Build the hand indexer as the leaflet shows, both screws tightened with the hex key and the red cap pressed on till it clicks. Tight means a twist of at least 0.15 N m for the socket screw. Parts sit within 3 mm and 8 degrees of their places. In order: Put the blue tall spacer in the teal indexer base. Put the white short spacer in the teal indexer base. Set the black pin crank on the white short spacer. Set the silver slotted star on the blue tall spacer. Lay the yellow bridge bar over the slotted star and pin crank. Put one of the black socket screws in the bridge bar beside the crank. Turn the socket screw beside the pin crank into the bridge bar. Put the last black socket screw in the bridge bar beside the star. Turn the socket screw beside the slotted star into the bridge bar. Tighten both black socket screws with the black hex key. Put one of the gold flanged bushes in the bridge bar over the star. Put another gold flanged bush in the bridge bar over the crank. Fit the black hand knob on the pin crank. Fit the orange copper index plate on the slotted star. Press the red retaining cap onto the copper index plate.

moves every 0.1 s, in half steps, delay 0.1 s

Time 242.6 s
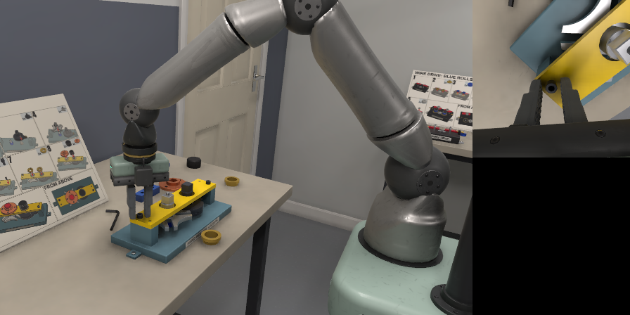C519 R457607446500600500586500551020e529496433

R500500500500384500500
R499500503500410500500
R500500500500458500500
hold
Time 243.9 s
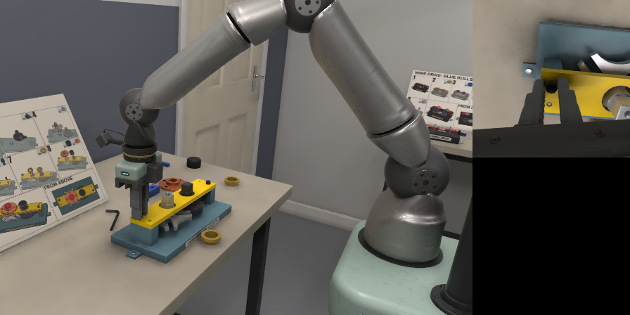C519 R456607446500600500529500596012e529495440

R500500500498500501497
hold
hold
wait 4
R500500500500518500500
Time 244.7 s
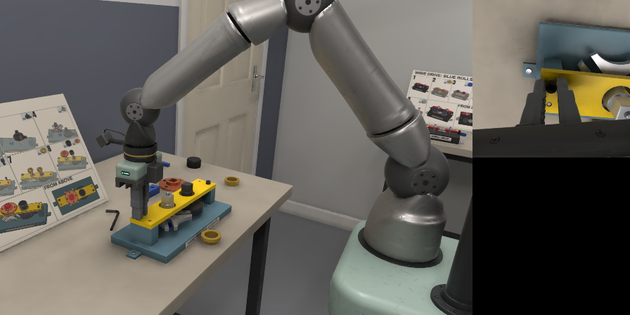C519 R456607446499600499529501596012e529495440

R500500500500548500500
R500500500499568498500
R500500500499574498500
R500500500500486500500
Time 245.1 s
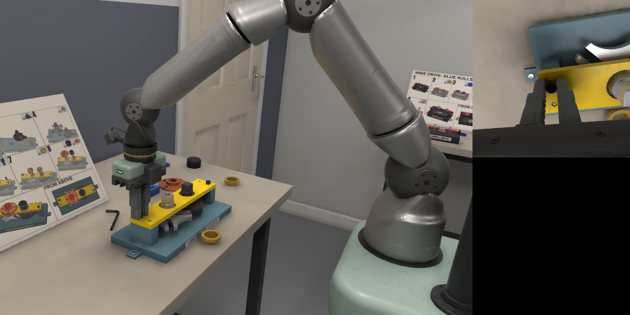C519 R456607446499600499551501586012e529495438

hold
hold
hold
hold
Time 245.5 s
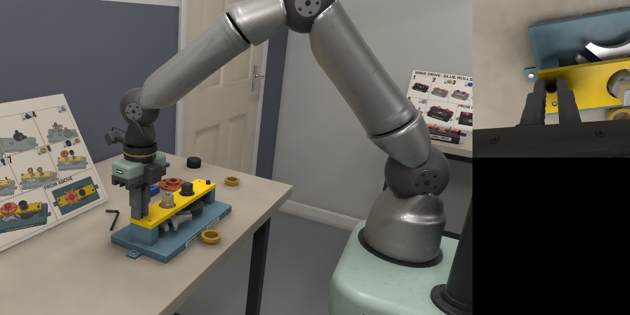C519 R456607446500600499552501586012e529495438

R500500500500500500508
hold
hold
hold
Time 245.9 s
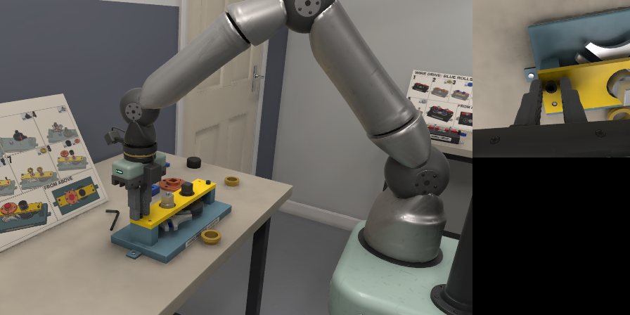C519 R456607446500600499552501586020e529495438

hold
R500500500500498500500
R500500500500496500500
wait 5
R500500500500500500497
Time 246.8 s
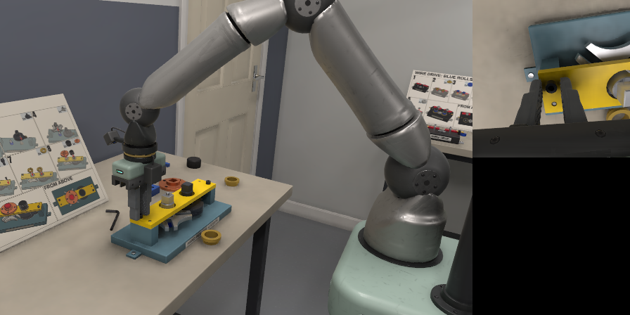C519 R456607446500600499550501586020e529495438

R500500500500500500496
R500500500500500500497
hold
R500500500500500500497
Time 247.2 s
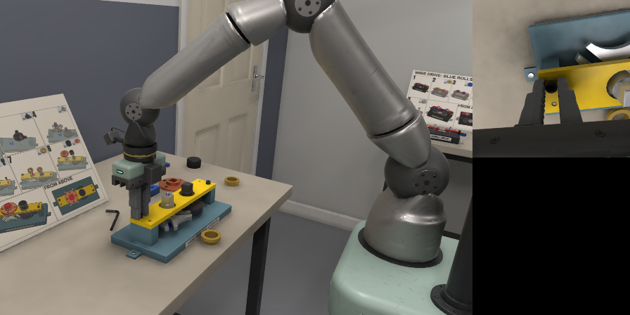C519 R456607446500600499550501586014e529495438

hold
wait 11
R500500500500504500500
R500500500500514500500
R500500500500520500500
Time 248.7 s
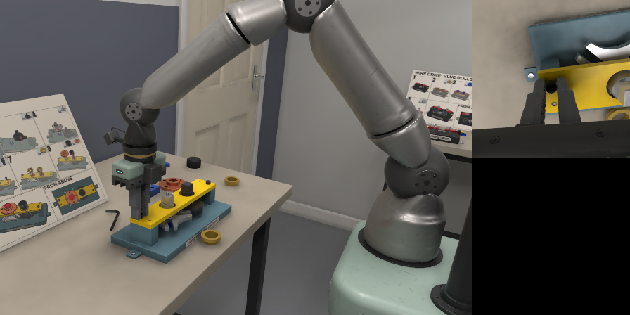C519 R456607446500600499551501586012e529495438

R500500500500520500500
R500500500500520500500
R500500500500516500500
R500500500500510500500
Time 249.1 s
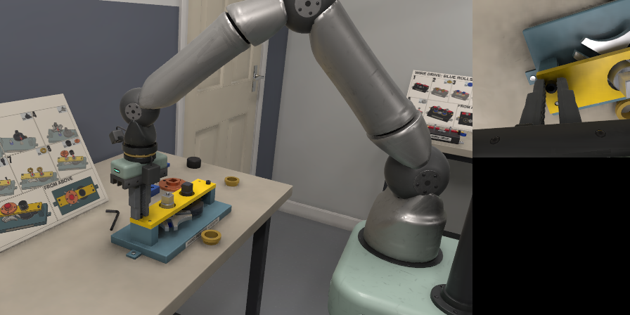C519 R456607446500600499564501577013e529495437

R500500500500508500500
R500500500500506500500
R500500500500506500500
R500500500500508500500
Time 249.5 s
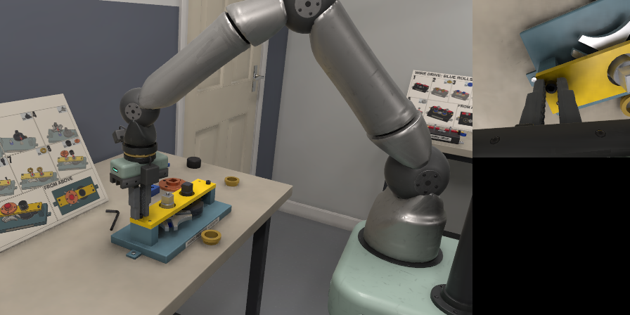C519 R456607446500600499569501573013e529495436

R500500500500508500500
R500500500500506500500
R500500500500498500500
hold
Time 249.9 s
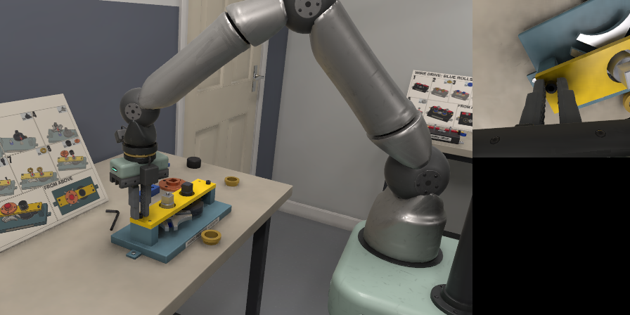C519 R456607446499600499572501569013e529495436

hold
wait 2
R500500500500500500508
hold
hold
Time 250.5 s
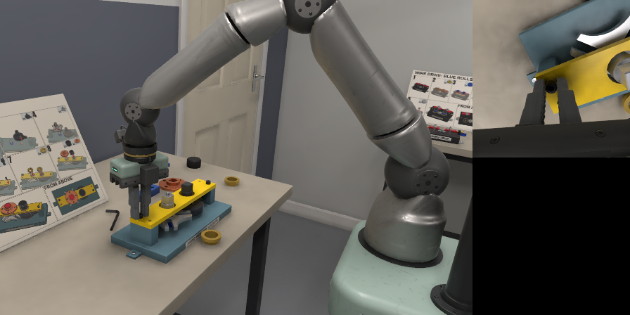C519 R456607446500600499571501570020e529495436

hold
hold
R500500500500486500500
R500500500500460500500
R500500500500456500500
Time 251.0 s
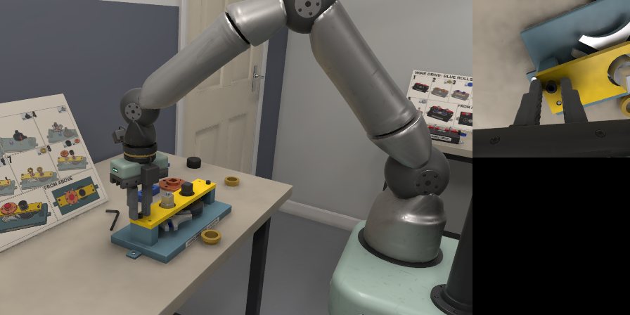C519 R456607446500600499565501576021e529495437

R500500500500478500500
hold
R500500500500500500500
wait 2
R500500500500500500496
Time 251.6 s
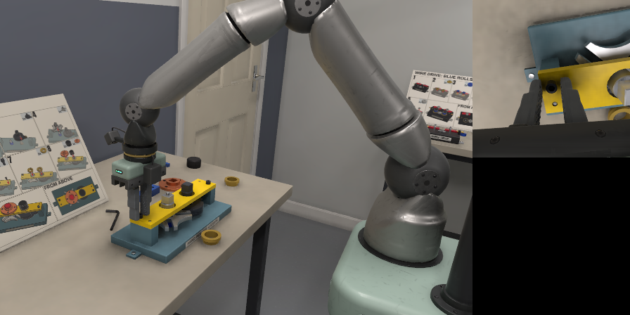C519 R456607446500600499552501585021e529495438

hold
R500500500500500500496
hold
R500500500500500500497
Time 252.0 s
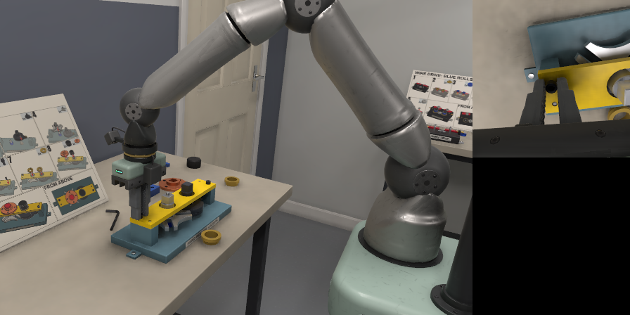C519 R456607446500600499552501585013e529495438

hold
R500500500500500500497
hold
hold
R500500500500500500497
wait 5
R500500500500504500500
R500500500500514500500
R500500500500520500500
R500500500500500500500
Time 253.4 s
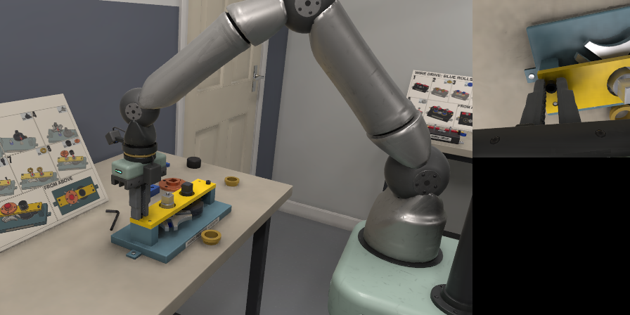C519 R456607446500600499556501583012e529495438

hold
hold
hold
hold
R500500500500500500509
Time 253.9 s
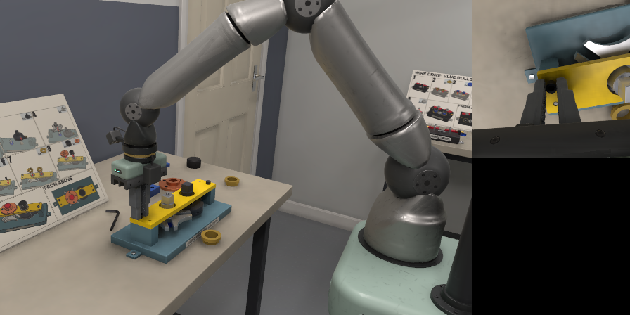C519 R456607446500600499556501583012e529495438

hold
hold
hold
R500494500500502500500
R500486500500504500500
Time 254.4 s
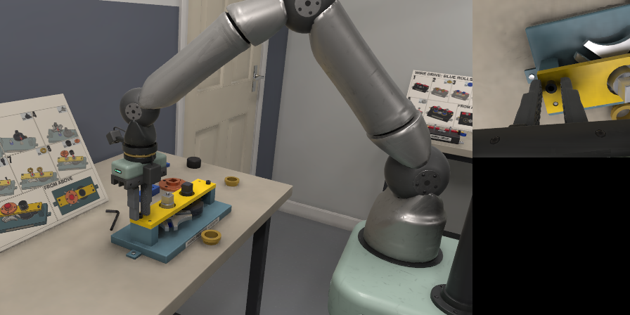C519 R456607446500600499556501583021e529495438

R500476500500508500503
R502472499502510499500
R502474499503510501500
R500480500500508500500
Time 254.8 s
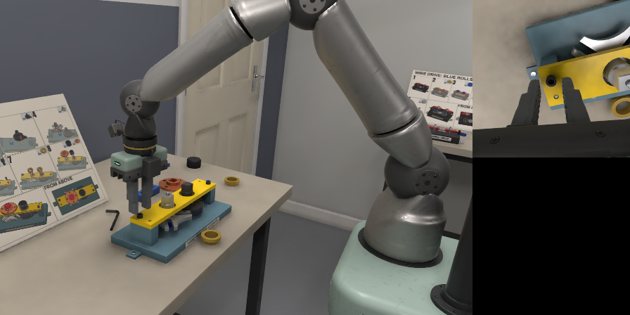C519 R457603446500600499561500579024e531494437

R501490502
hold
R500500500
hold
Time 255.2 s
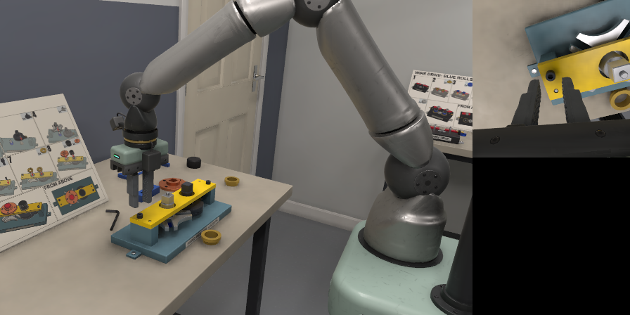C519 R457600446500600500563501577024e532493437

hold
R496500505500506500500
R491502512500510500500
R486502520500514500500
R484502524500520500500
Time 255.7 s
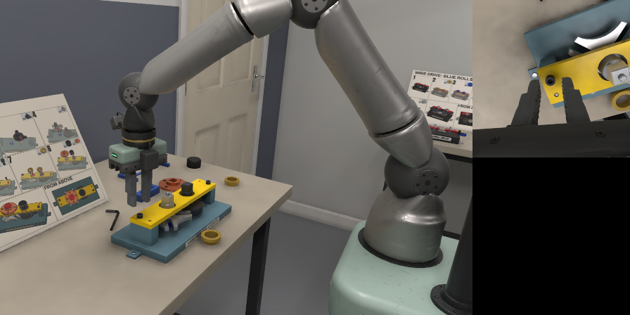C519 R455600448500600499567500574024e532493437

R480502529500526500500
R475502536501530502500
R474504539500530500500
R474504539500530500500
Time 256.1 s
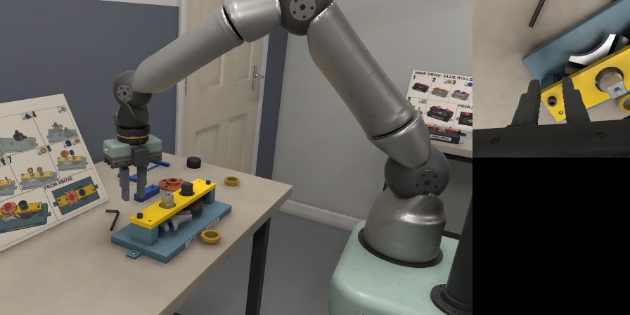C519 R451600455499600500581501558024e528496438

R474506539500532500500
R476504538500532500500
R476504538501530502500
R475504536501530502500
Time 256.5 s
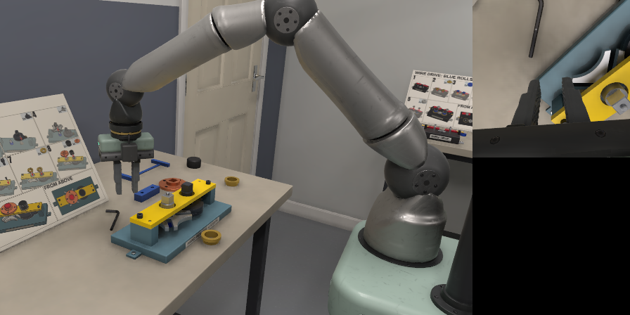C519 R445601464500600500593500537024e523501441

R475502536500532500500
R475506536500530500500
R478520530500522500500
R482536525500514500500
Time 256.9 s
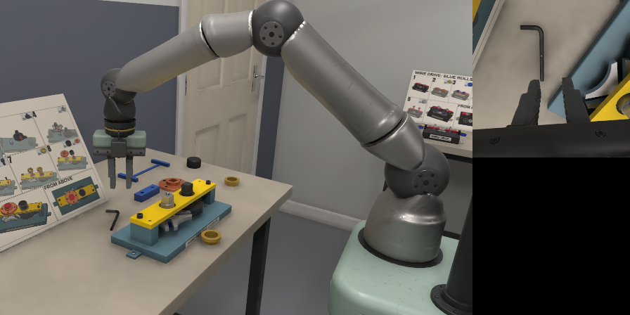C519 R440602471500600500599500517024e518507443

R486546523500512500500
R487548522501510502500
R491548512
R498548504
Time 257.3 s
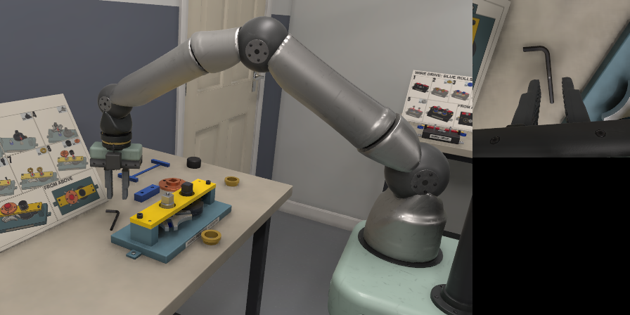C519 R437613476500600500600500506024e513515446

R500542500500500500500
R500532500
R498524501
R499516503
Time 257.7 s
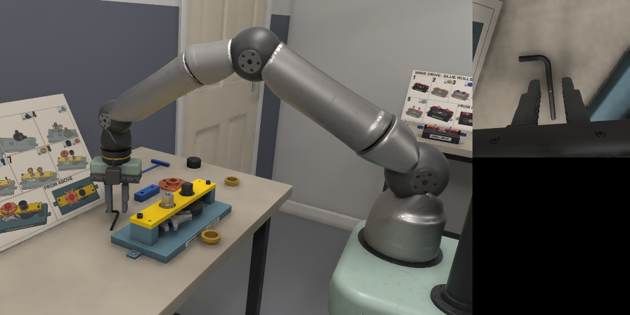C519 R437621476500600500600500506024e510519447

R501510502
hold
hold
hold
R497502499500500500494
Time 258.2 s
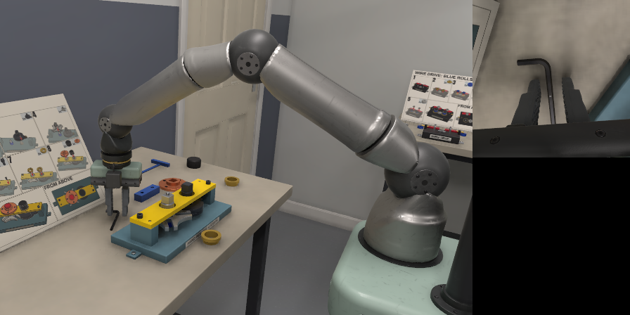C519 R437623477500600500600500507024e510520447

R495504496
R495508496
R499508498
R500506500
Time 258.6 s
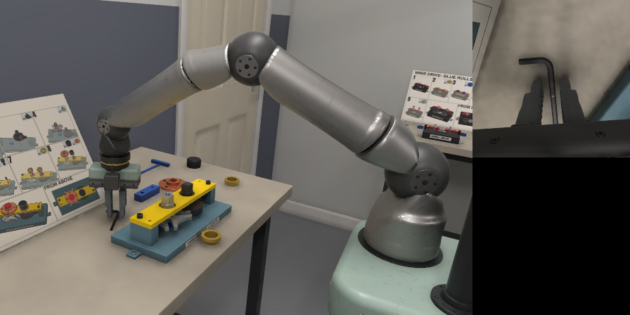C519 R436625476500600500600500506018e509521447

hold
hold
R498502501
hold
R500502500
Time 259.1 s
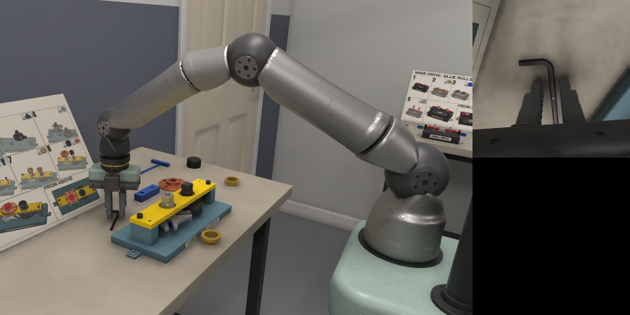C519 R436625476500600500600500507018e509522447

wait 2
R500502500
hold
R502502499
R502502499
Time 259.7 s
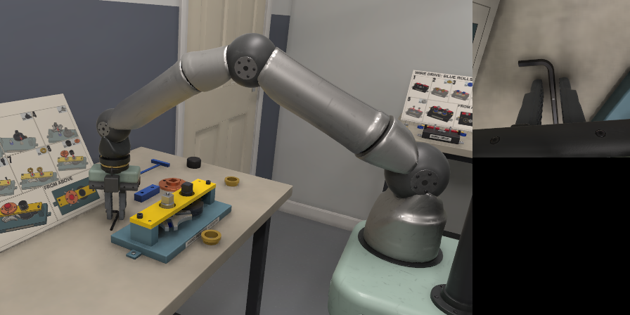C519 R436626476500600500600500506018e509522447

R500504500
hold
R500500500
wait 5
R500500500500500500482
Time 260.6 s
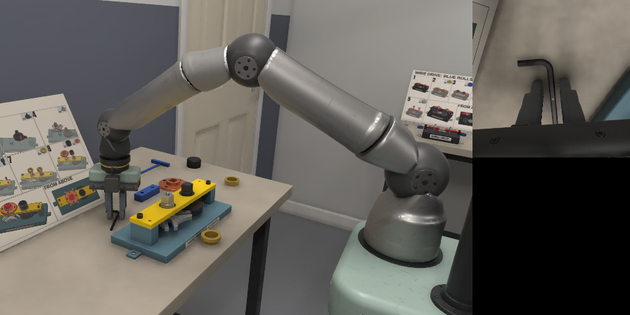C519 R436626476500600500600500507018e509522447

hold
hold
hold
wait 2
R500486500
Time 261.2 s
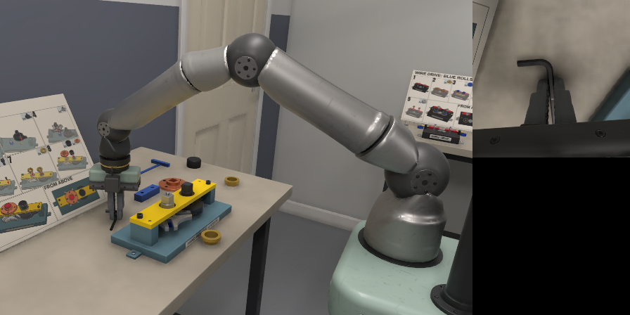C519 R436626476500600500600500507006e509522447

R500468500
R500448500
R501434497
R502426496
